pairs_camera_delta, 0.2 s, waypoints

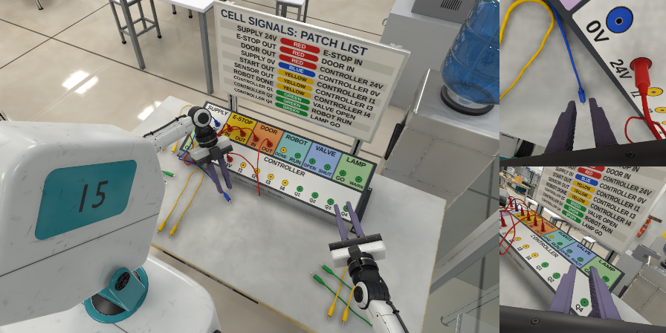R 265 119 938, -4 -67 74, 96 -24 -17, 23. L -88 71 1132, 27 87 42, 84 -42 34, 23. Base. Camera 981, 0 -62 -79

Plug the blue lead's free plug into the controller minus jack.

R: position x=+0 y=+0 z=+0 | L: position x=+3 y=+11 z=+8 rotation rx=-0.6 ry=+0.1 rz=-0.7 | base forward=+0 left=+0 turn_left=+0.0
